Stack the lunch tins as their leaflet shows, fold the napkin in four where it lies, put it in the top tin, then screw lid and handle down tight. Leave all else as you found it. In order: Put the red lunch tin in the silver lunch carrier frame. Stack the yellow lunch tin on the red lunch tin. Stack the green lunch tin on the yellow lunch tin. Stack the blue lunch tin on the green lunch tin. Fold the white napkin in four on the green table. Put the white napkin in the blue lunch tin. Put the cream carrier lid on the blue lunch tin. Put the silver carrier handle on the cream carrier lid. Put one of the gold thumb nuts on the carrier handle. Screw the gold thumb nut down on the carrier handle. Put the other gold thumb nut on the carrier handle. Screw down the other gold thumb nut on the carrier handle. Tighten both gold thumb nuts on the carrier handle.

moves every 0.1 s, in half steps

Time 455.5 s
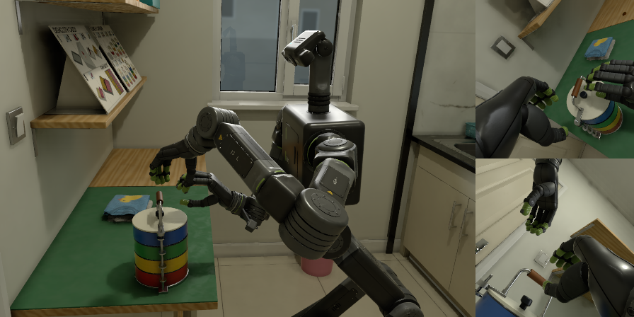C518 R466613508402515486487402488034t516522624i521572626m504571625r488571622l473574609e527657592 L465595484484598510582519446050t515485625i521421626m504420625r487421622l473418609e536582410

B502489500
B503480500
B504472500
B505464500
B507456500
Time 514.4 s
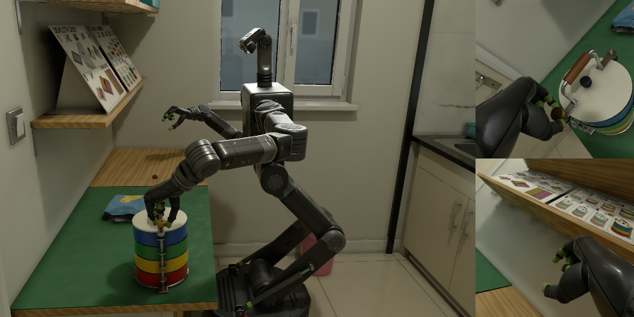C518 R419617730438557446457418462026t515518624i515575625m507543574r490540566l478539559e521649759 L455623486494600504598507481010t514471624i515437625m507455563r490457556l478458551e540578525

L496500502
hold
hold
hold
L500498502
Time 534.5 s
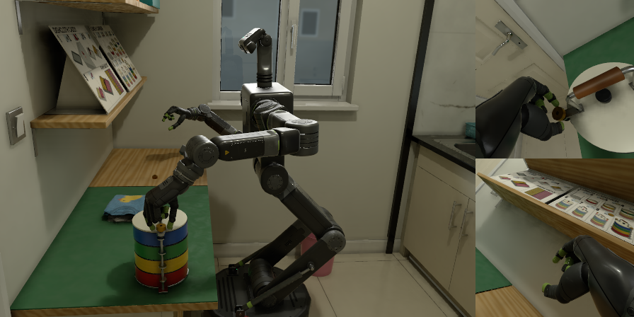C518 R419617730438557446457418462026t515518624i515575625m507543574r490540566l478539559e521649759 L455625485499600500593501537016t513475625i517431626m507456571r490460563l478460557e548574526

Lt504492499i497508499
Lt502487498i501513498
Lt499489498i502512498
hold
Lt498489498i503511497
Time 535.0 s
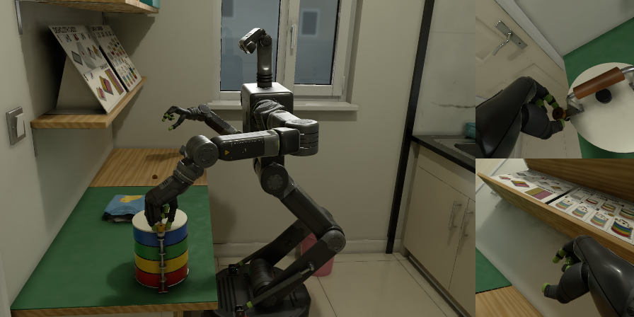C518 R419617730438557446457418462026t515518624i515575625m507543574r490540566l478539559e521649759 L455625485499600500593501537009t514470625i516436626m507456571r490460563l478460557e548574526

Lt497489498i503511497
Lt497488498i504511497
Lt497487497i504512496
Lt497486498i504513497
Lt498486498i502513497
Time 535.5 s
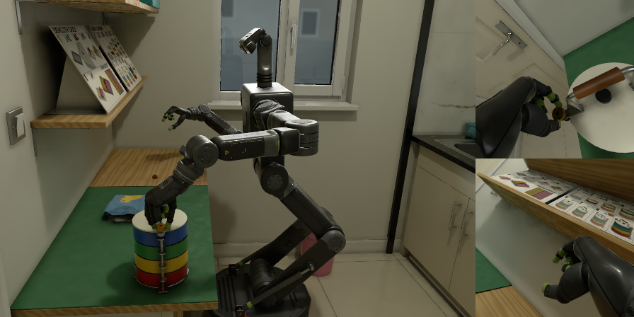C518 R419617730438557446457418462026t515518624i515575625m507543574r490540566l478539559e521649759 L455625485499600500593501537005t505467625i525438626m507456571r490460563l478460557e548574526

Lt500486498i500513497
Lt497497500i503503500
Lt496500500i504501500
Lt496502499i505499499
Lt499504500i502497499
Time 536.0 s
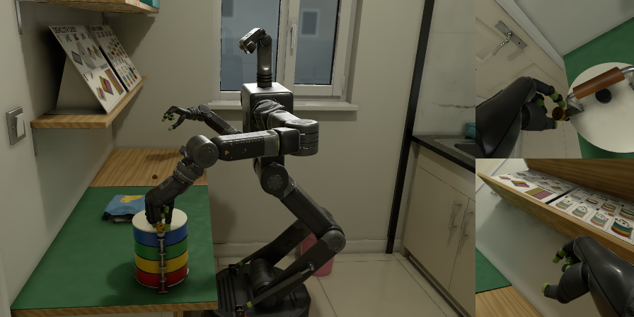C518 R419617730438557446457418462026t515518624i515575625m507543574r490540566l478539559e521649759 L455625485499600500593501537003t499466625i531440625m507456571r490460563l478460557e548574526

Lt505507500i496493500
Lt511508500i489492500
Lt514507500i486494500
Lt510502500i489499500
Lt506496499i495505499
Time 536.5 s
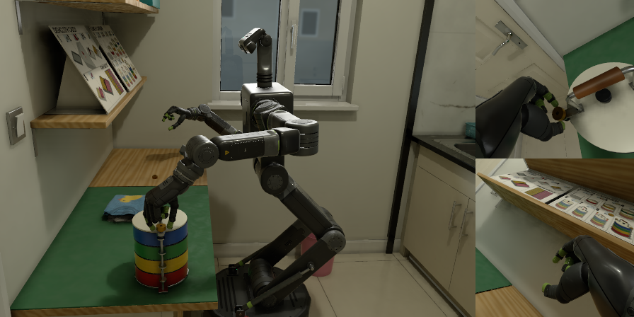C518 R419617730438557446457418462026t515518624i515575625m507543574r490540566l478539559e521649759 L455625485499600500593501537015t514474625i516432626m507456571r490460563l478460557e548574526

Lt502489498i499511498
Lt501487498i501513498
Lt499489498i502511498
Lt498490497i503511497
Lt497489498i503511497
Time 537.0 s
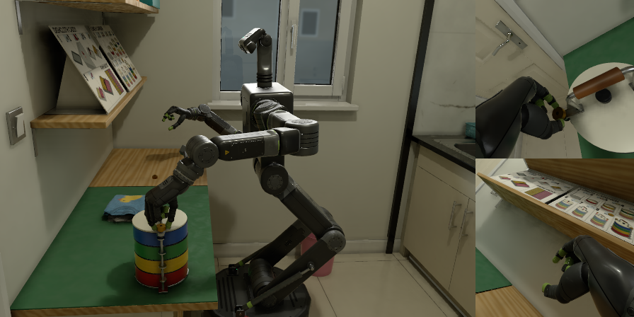C518 R419617730438557446457418462026t515518624i515575625m507543574r490540566l478539559e521649759 L455625485499600500593501537009t513470625i517436626m507456571r490460563l478460557e548574526

Lt497488498i504511497
Lt496487498i504512497
Lt497486498i504512497
L498500502t498486498i503513497
Lt500486498i502513497
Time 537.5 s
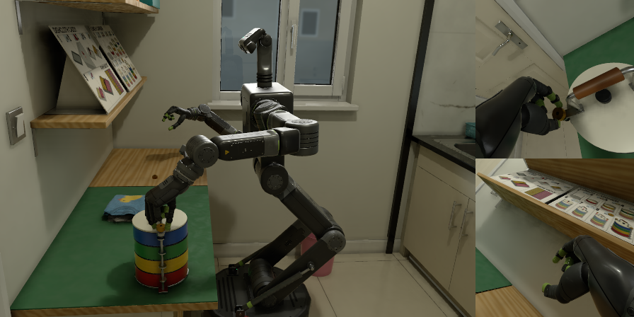C518 R419617730438557446457418462026t515518624i515575625m507543574r490540566l478539559e521649759 L455625485499600500593501537004t505467625i525439626m507456571r490460563l478460557e548574526

Lt501487498i500513496
Lt496499499i503502499
Lt495502500i504499500
Lt497503500i503497500
Lt502506500i498495500
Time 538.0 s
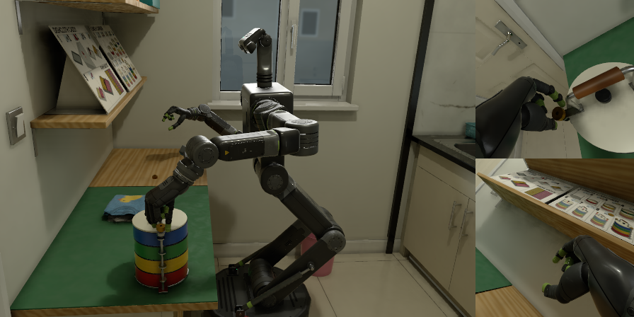C518 R419617730438557446457418462026t515518624i515575625m507543574r490540566l478539559e521649759 L455625485499600500593501537004t499467625i531439626m507456571r490460563l478460557e548574526

Lt509507500i491493500
Lt514508500i487493500
Lt512504500i488497500
Lt508498499i494502499
Lt503491498i498509498
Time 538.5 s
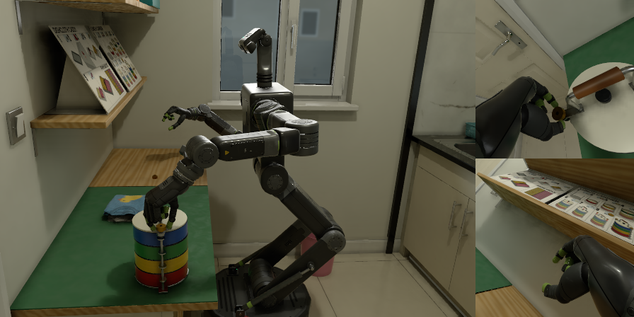C518 R419617730438557446457418462026t515518624i515575625m507543574r490540566l478539559e521649759 L455625485499600500593501537012t515472625i516434625m507456571r490460563l478460557e548574526

Lt502488498i501512498
Lt498489498i501511498
Li502511498
Lt498489498i503511497
Lt498489498i504511497
Lt497488498i504511497
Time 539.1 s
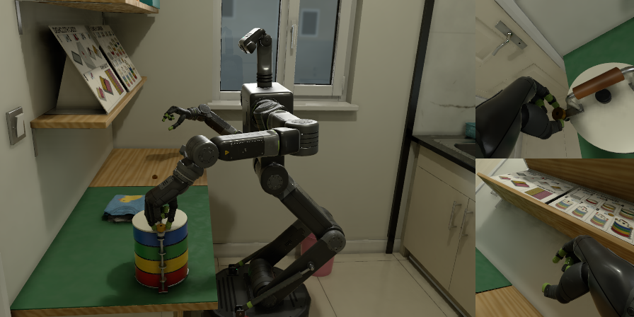C518 R419617730438557446457418462026t515518624i515575625m507543574r490540566l478539559e521649759 L455625485499600500593501537009t512470625i518436626m507456571r490460563l478460557e548574526

Lt497487498i504512497
Lt497486498i503513497
Lt499486498i502513497
Lt500486498
Lt497498499i502502499
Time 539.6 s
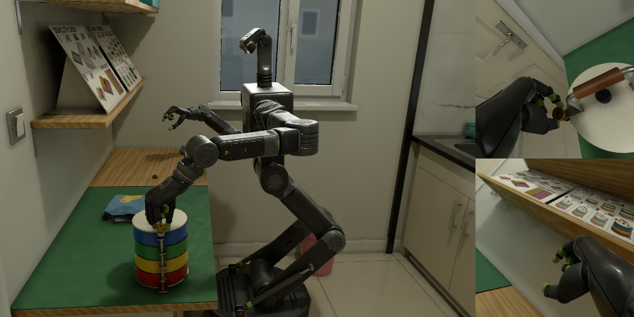C518 R419617730438557446457418462026t515518624i515575625m507543574r490540566l478539559e521649759 L455625485499600500593501537003t504466625i526440626m507456571r490460563l478460557e548574526

Lt496501499i504499499
Lt496503500i504498500
Lt499504500i500496500
Lt506506500i494494500
Lt512507500i489494500
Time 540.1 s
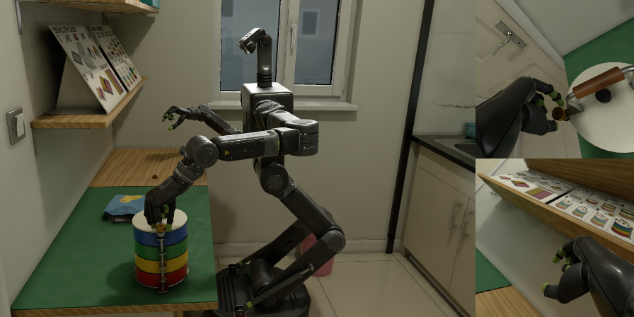C518 R419617730438557446457418462026t515518624i515575625m507543574r490540566l478539559e521649759 L455625485499600500593501537009t501470625i528436625m507456571r490460563l478460557e548574526

Lt514506500i488495500
Lt509501500i491500500
Lt504494499i496506499
Lt502488498i500512498
Lt501488498i501512498
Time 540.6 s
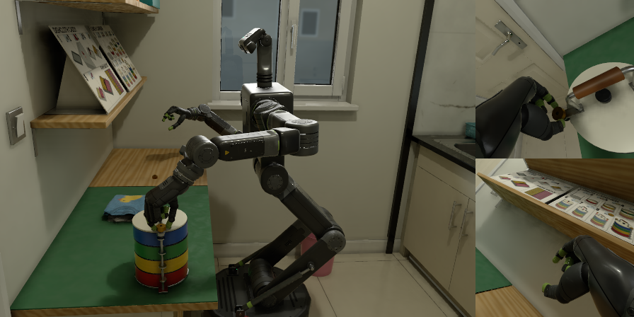C518 R419617730438557446457418462026t515518624i515575625m507543574r490540566l478539559e521649759 L455625485499600500593501537010t515471625i515435625m507456571r490460563l478460557e548574526

Lt499490498i502511498
Lt498490498
hold
Li502510497
Li503510497
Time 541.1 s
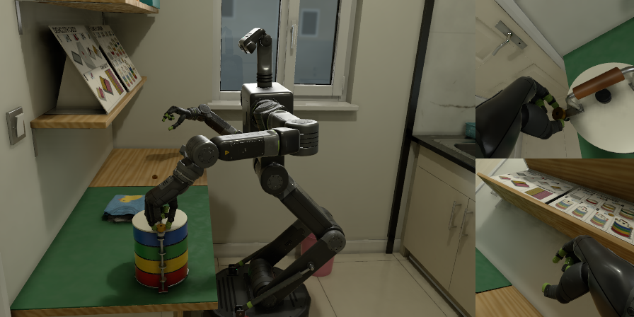C518 R419617730438557446457418462026t515518624i515575625m507543574r490540566l478539559e521649759 L455625485499600500593501537009t513470625i516436626m507456571r490460563l478460557e548574526

Lt499489498
Lt498489498
Li501510497
Lt499489497
Lt499502500i501498500
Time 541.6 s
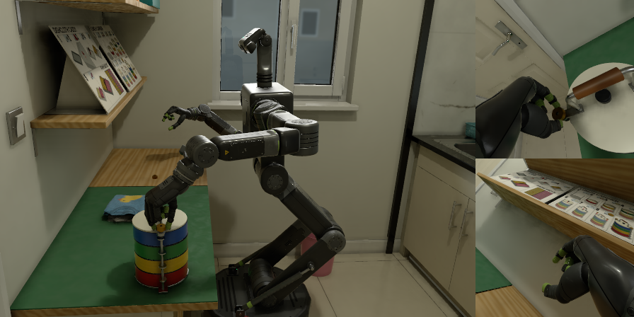C518 R419617730438557446457418462026t515518624i515575625m507543574r490540566l478539559e521649759 L455625485499600500593501537008t510470625i519436626m507456571r490460563l478460557e548574526

Lt499505500i502495500
Li501496500
Lt502503500i499497500
Lt504502500i497499500
Lt505501500i496499500
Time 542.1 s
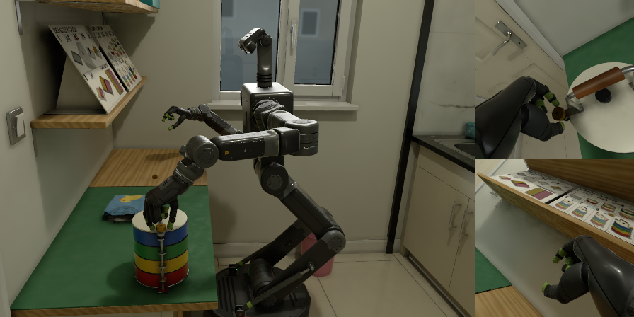C518 R419617730438557446457418462026t515518624i515575625m507543574r490540566l478539559e521649759 L455625485499600500593501537016t512475625i518431626m507456571r490460563l478460557e548574526

Lt504499499i497501499
Lt502495499i498505499
Lt501490498i500510498
Lt501487498i501512498
Lt498488498i501512498
hold
